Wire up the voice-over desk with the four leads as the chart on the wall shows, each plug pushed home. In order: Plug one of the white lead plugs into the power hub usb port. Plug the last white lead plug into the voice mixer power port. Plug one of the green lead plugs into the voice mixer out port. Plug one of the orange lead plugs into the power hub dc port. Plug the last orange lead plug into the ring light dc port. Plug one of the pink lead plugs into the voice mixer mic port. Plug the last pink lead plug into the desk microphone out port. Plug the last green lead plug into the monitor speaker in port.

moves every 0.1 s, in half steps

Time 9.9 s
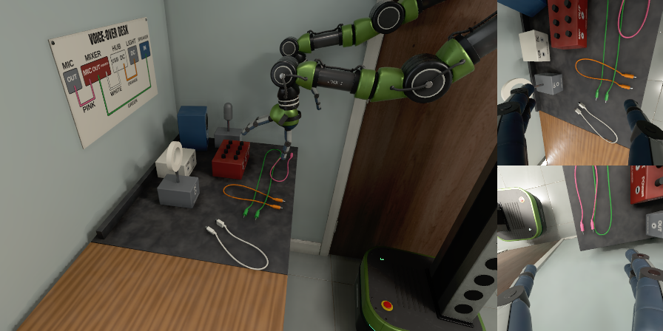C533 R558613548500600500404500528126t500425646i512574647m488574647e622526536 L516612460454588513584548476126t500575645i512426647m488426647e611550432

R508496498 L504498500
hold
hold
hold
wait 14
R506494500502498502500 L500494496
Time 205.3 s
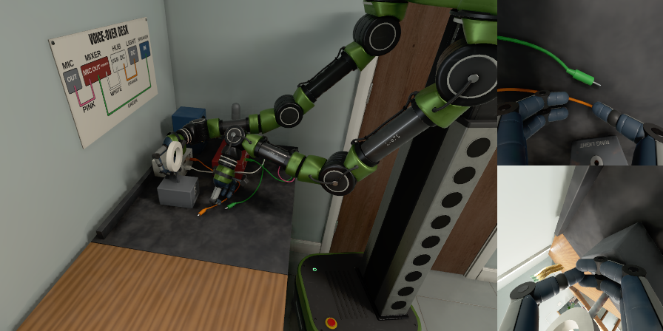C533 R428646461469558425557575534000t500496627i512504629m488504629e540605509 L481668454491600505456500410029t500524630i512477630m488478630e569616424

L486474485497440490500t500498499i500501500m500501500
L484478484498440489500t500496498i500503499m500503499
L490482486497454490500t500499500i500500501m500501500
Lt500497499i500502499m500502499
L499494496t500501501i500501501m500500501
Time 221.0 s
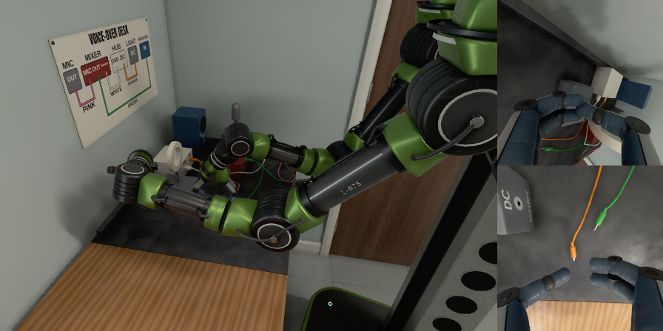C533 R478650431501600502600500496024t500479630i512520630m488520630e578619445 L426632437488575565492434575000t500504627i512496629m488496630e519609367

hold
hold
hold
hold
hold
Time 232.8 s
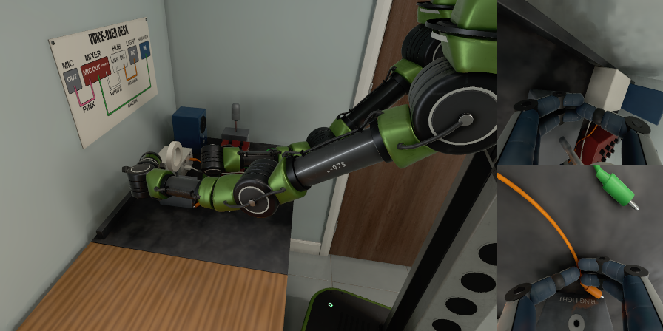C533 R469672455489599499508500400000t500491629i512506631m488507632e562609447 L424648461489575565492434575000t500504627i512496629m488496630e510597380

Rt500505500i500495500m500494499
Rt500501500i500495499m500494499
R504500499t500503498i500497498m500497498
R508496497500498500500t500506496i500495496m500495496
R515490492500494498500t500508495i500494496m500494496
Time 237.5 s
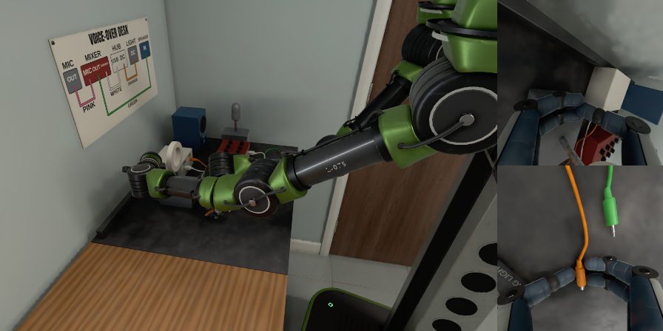C533 R472672441502600503572500430010t500486628i512513631m488513630e569613443 L424648461489575565492434575000t500504627i512496629m488496630e510597380

Rt500503501i500495500m500495500
Rt500498501i500495500m500501500
Rt500499501i500499499m500499500
Rt500503499i500498498m500497499
Rt500505498i500496497m500495498
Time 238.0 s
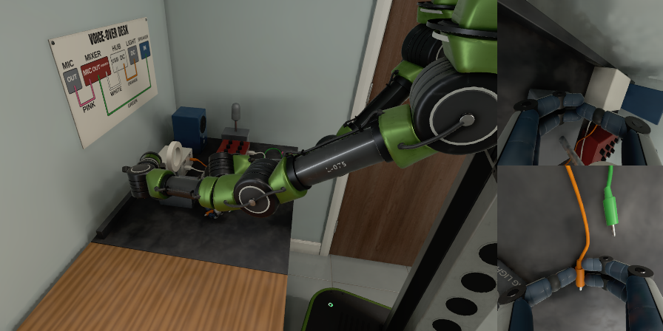C533 R472672441502600503572500430007t500487628i512510631m488512630e569613443 L424648461489575565492434575000t500504627i512496629m488496630e510597380

Rt500506498
R506506501i500496498
R506498501t500504499m500496499
R506488501t500503499m500497499
R506474501i500497499
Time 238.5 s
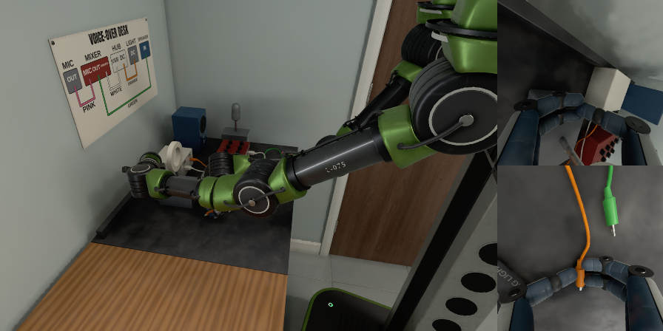C533 R472672441503600503572500431005t500488628i512510630m488511630e569613443 L424648461489575565492434575000t500504627i512496629m488496630e510597380

R504460501t500503499
R502454500
R502460500m500497499
R502472500
hold
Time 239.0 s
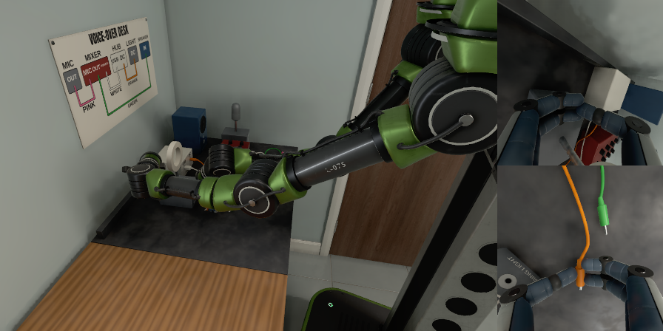C533 R472665441503600503572500431006t500488628i512510630m488511630e569613443 L424648461489575565492434575000t500504627i512496629m488496630e510597380

hold
hold
hold
R501488504488526500500
R499480508475558498500
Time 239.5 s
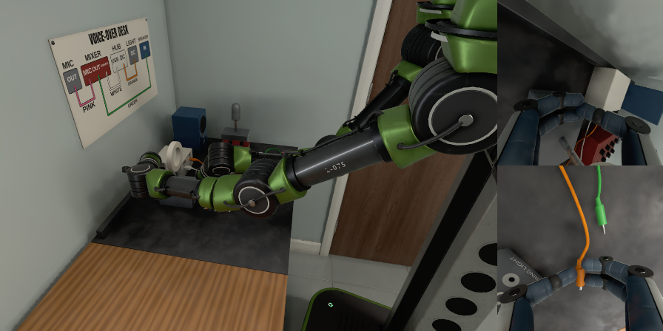C533 R472664441503600500568498427006t500488628i512510630m488511630e569613443 L424648461489575565492434575000t500504627i512496629m488496630e510597380

R493476523465594495500
R490478540463616494500
R486486567467622493500
R487496585472614492500
R483504573483582495500
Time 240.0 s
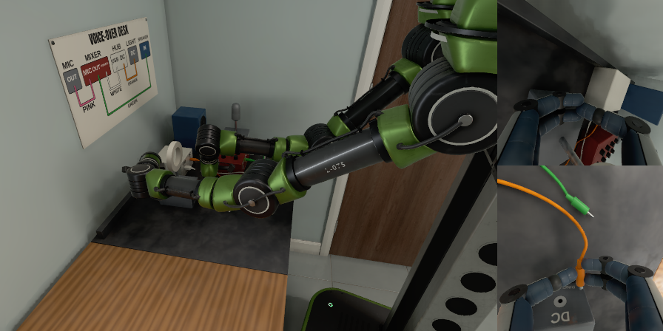C533 R470662450497597477502477403005t500488628i512510630m488511630e560607449 L424648461489575565492434575000t500504627i512496629m488496630e510597380

R481508547
hold
hold
hold
hold
hold
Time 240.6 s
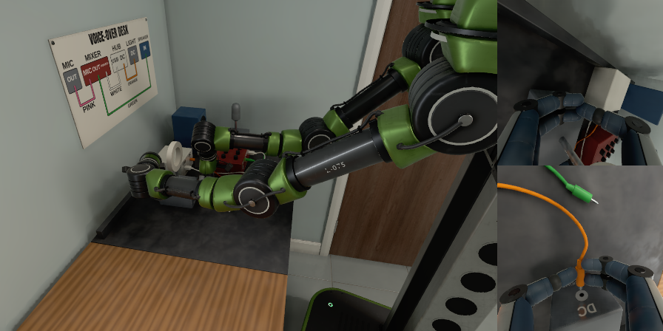C533 R467663454495597475489475404005t500488628i512510630m488511630e556603452 L424648461489575565492434575000t500504627i512496629m488496630e511597380

R494496501500498498500
R488494502499496496500
R486494502
R490496502499496496500
R494500501
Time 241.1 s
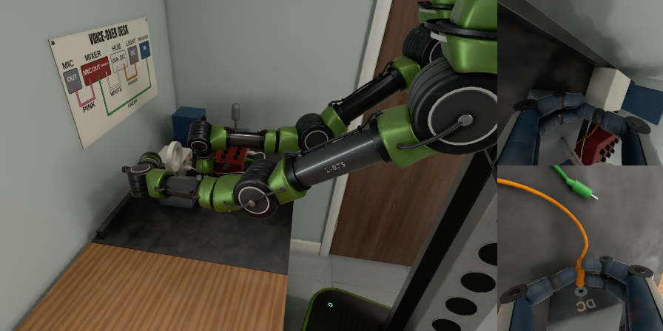C533 R465662455497597475490475404005t500488628i512510630m488511630e552599452 L424648461489575565492435575000t500504627i512496629m488496630e510597380

R496502501
R496504501
R496504501
hold
hold
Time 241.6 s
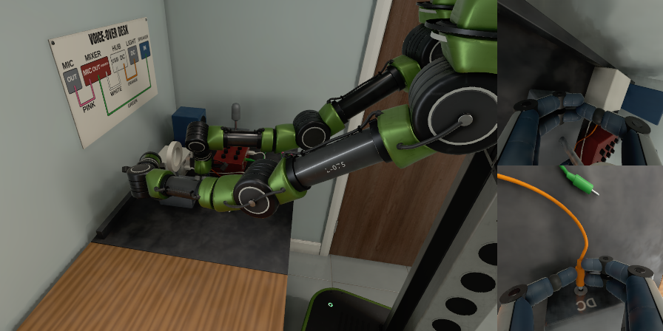C533 R464663455498597475491474404005t500488628i512510630m488511630e550597452 L424648461489575565492435575000t500504627i512496629m488496630e511597380

hold
hold
hold
R500498502 L504500499
L504504499
R498496502 L504508501
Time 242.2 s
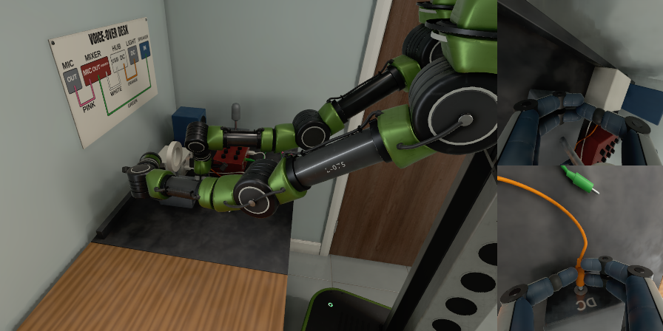C533 R464663455498597475491474404004t500488628i512509630m488511630e550597452 L424648461489575565492434575000t500504627i512496629m488496630e510597380

R498496502 L504510501
hold
hold
Lm500502499
Lt500496498
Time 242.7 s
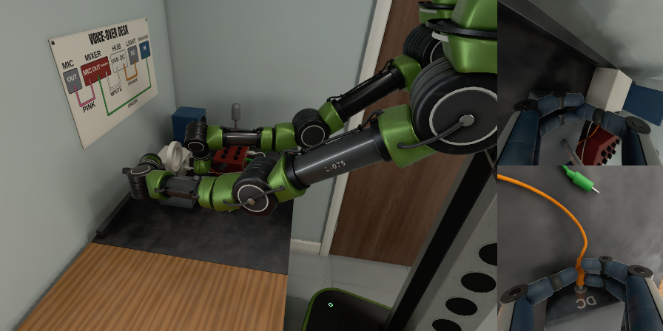C533 R464663455498597475491475404004t500489628i512509630m488511630e549596452 L424649461489576564492435575000t500504627i512496629m488497629e510596380

R500498500
hold
Lm500502499
R502498502
R504498501
hold
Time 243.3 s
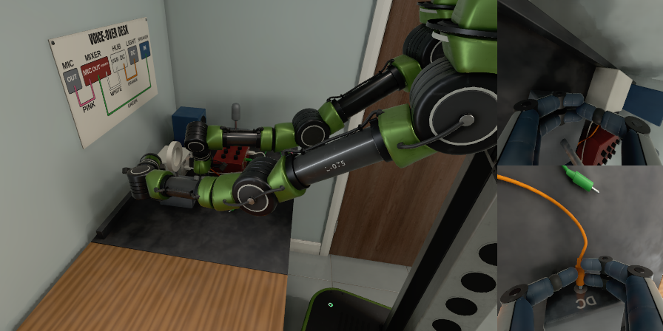C533 R464663455498597475491475404004t500489628i512509630m488511630e550596452 L424649461489576564492435575000t500504627i512496629m488497629e510596380

R504496501t500502500
Rt500501500i500499499m500498499
hold
Rt500502499i500498499
hold
hold
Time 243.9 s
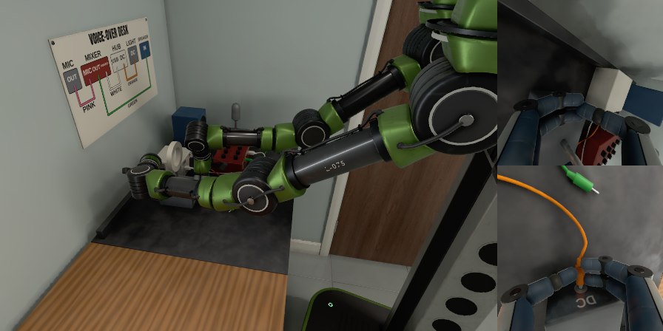C533 R464663455498597475491475404004t500488628i512509630m488511630e550596452 L424649461489576564492435575000t500504627i512496629m488498629e510596380

R502498500
R498498500
R496498501
hold
R496498503m500498499
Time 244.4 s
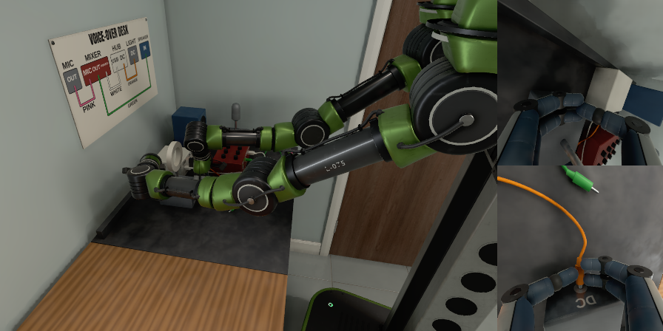C533 R463663455498597475491475404004t500489628i512509630m488511630e549595452 L424649461489576564492435575000t500504627i512496629m488498629e510596380

Rt500502499m500497499
hold
Lt500496498
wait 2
R502496502i500497498
R506496501
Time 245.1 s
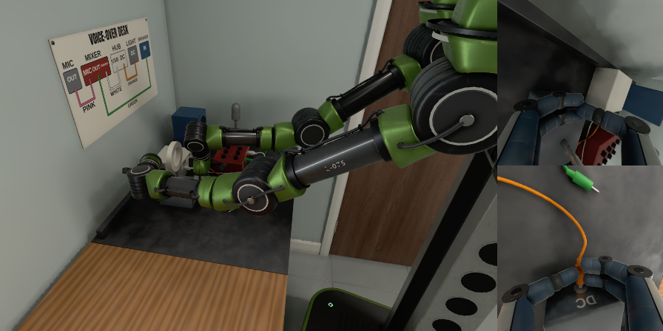C533 R463663455498597475491474404003t500490628i512509630m488511630e549595452 L424649461488576564492435575000t500504628i512496629m488498629e510596380

hold
R506496501i500498499
Rt500501500
Rt500500501i500501501m500499500
R504498501
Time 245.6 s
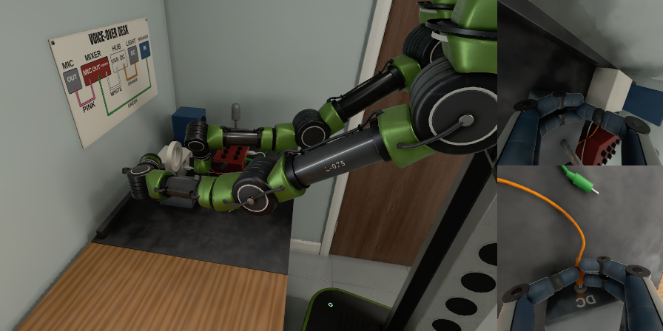C533 R464663455498597475491475404001t500490628i512507629m488510630e550596452 L424649461489576564492435575000t500504628i512496629m488498629e510596380

hold
Rt500501500m500498499
Ri500499500
hold
hold
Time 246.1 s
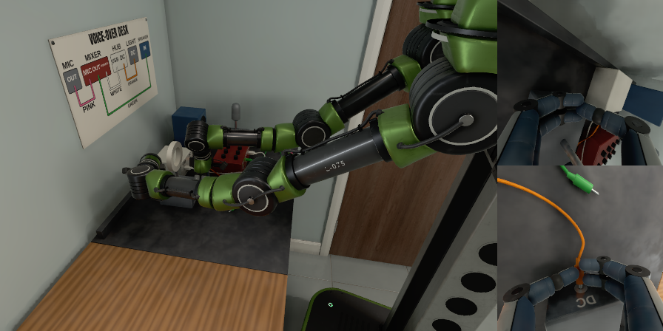C533 R464663455498597475491475404001t500490629i512507630m488510631e550597453 L424649461489576564492435575000t500504628i512496629m488498629e510596380

hold
Rm500497499
R506500501t500502499
R516502500
R526504496i500499500
R531506493504496501500
R532510487512486502500t500501499m500498499
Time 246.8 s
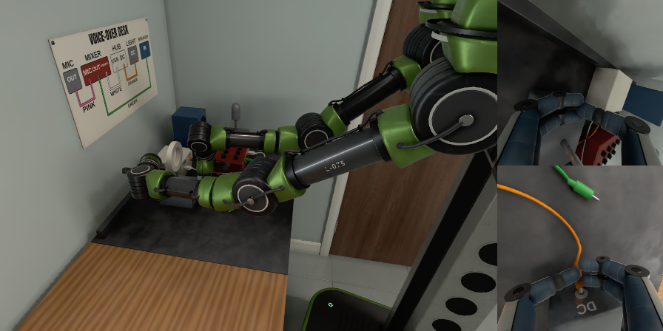C533 R467663455498597475491475404000t500492628i512506630m488507630e553600452 L424649461489576564492435575000t500504628i512496629m488498629e510596380

R531516477523472503500t500502499i500498499
R530520469531462501500m500498499
R527520465535454503500
R525520466531450503500t500501500i500499500
R521518468525444504500t500501500i500499500m500499500
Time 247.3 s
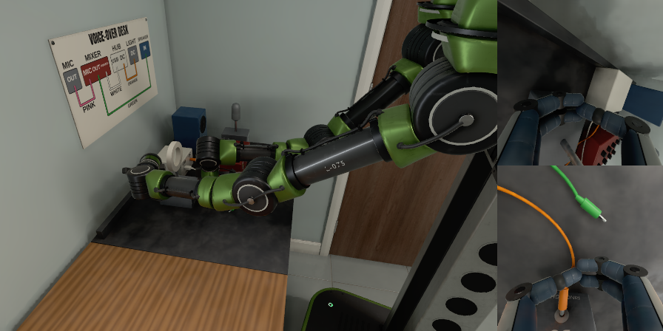C533 R472667449500600493515493401000t500493627i512505629m488505629e560607446 L424649461489576564492435575000t500504628i512496629m488498629e510596380

R516516473517440503500m500499500
R512514476509438503500t500501500i500499500
R510512476504436501500m500499500
R508510474502436500500t500502500i500498500
R506508477500444500500t500501500i500499500
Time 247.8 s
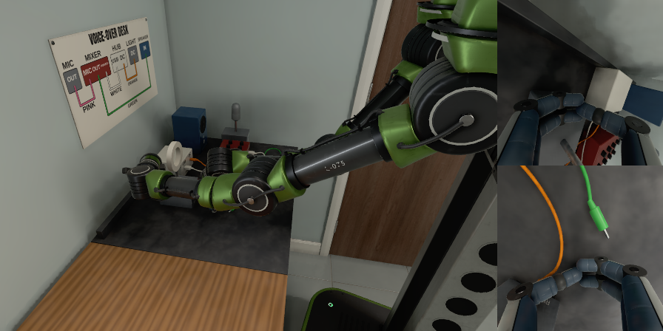C533 R474670444501600500553500415000t500494628i512504630m488505629e569613444 L424649461489576564492435575000t500504628i512496629m488498629e510596380

R504506485500462502500t500495501i500506501m500506501
Rt500488502i500513501m500512502
Rt500486501i500515500m500514501
hold
Ri500506500
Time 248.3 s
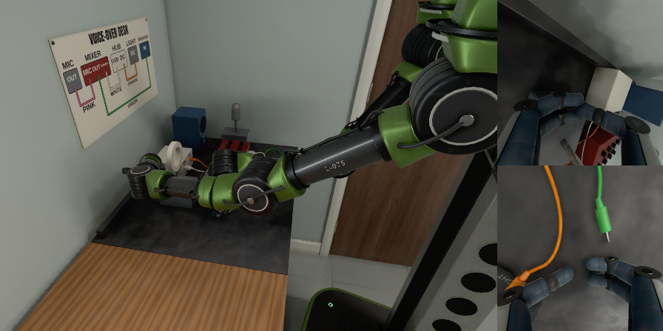C533 R474671442500600500567500425019t500481629i512517630m488517631e571615444 L424649461489576564492435575000t500504628i512496629m488498629e510596380

Rt500498500
hold
R502492502
R502476500500498500500
R504458497500494500500
R505446493500488500500
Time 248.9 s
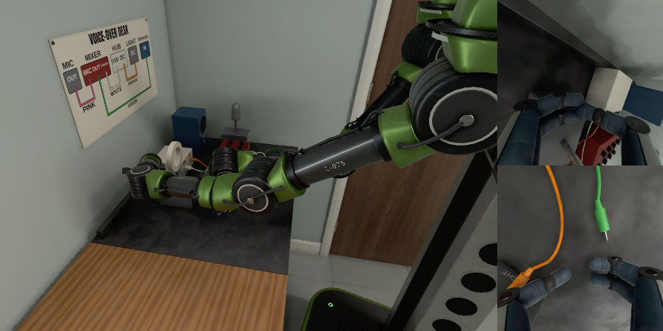C533 R474668442500600500567500426023t500479629i512520630m488519631e572615444 L424649461489576564492435575000t500504628i512496629m488498629e510596380

R505448493500486498500
R503464495
hold
R502492500
hold
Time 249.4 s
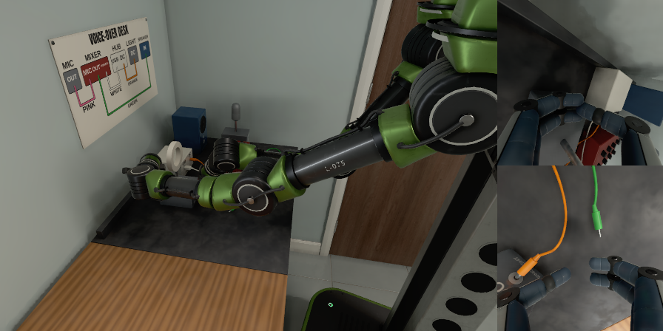C533 R475662441501600500572500430023t500479629i512520630m488519631e572615444 L424649461489576564492435575000t500504628i512496629m488498629e510596380

hold
hold
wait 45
R499492508495518507500
R499486516492536513500
R497480523489550518500
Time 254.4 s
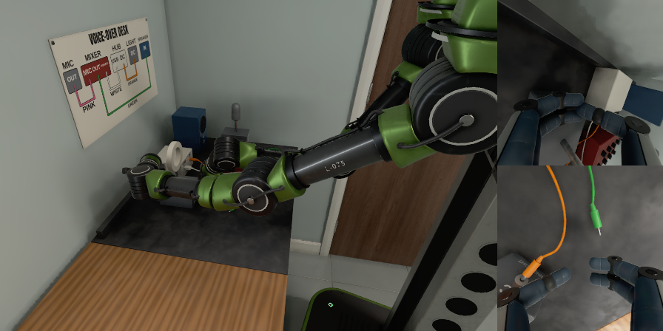C533 R474660442497600498564501423023t500479629i512520630m488519631e572616444 L424649461489576564492435575000t500504628i512496629m488498629e510596380

R496480525487556518500
R494484525485556519500
R490488530483556521500
R487496534479554521500
R482504537473550524500
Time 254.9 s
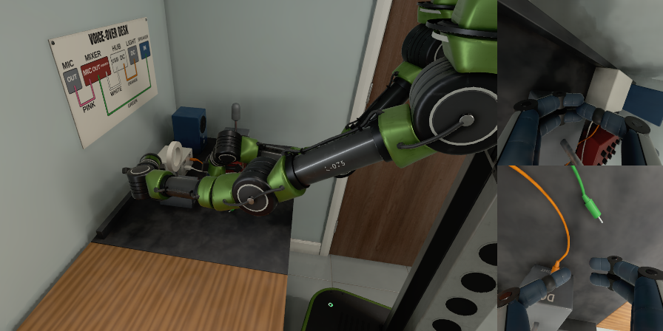C533 R472658448481598491532497405023t500479629i512520630m488519631e573616446 L424649461489576564492435575000t500504628i512496629m488498629e510596380

R478510540470546527500
R475514544468544529500
R475516544466544530500
R476518542468542527500
R483512531477530520500
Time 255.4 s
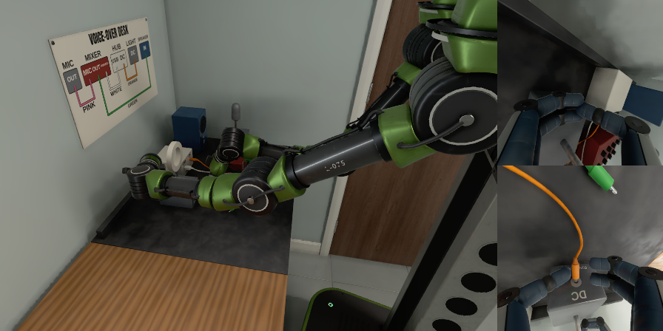C533 R466661455459589480505480402023t500479629i512520630m488519631e576618451 L424649461489576564492435575000t500504628i512496629m488498629e510596380

R491506518
hold
R500500502498502502500
hold
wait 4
R500508498
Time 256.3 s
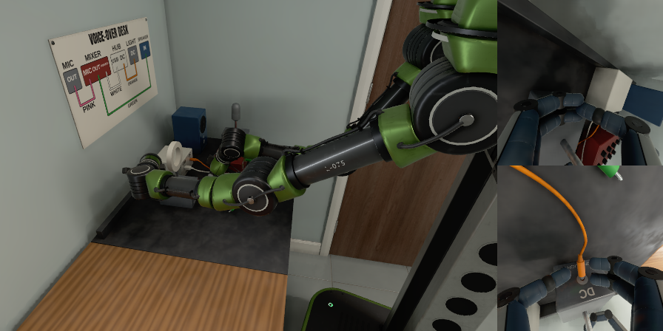C533 R465662457455587479501477403023t500479629i512520630m488519631e577619452 L424649461489576564492435575000t500504628i512496629m488498629e510596380

R495514497
R493520495500500498500t500501500i500499500m500499500
R491522493
R491522495
R491518495
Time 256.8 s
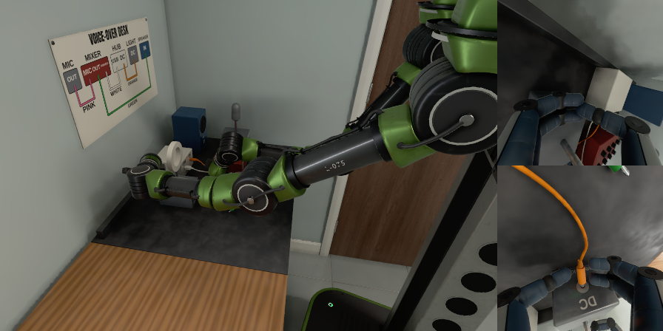C533 R464665456455587479501476403021t500480629i512519630m488519630e575618452 L424649461489576564492435575000t500504628i512496629m488498629e510596380

hold
hold
hold
Rt500504500i500496500m500496500
Rm500495500
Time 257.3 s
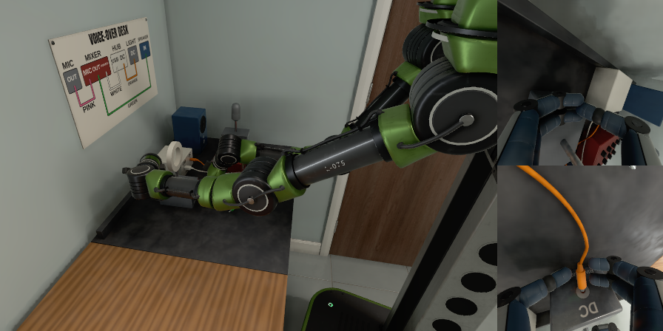C533 R463667455455587479501476403020t500481629i512518630m488518630e575618452 L424649461489576564492435575000t500504628i512496629m488498629e510596380

Rt500504500i500495500m500495500
Rt500504500i500495500m500495500
Rt500504500i500495500m500495500
Rt500504500i500495500m500495500
Rt500499500i500495500m500500499
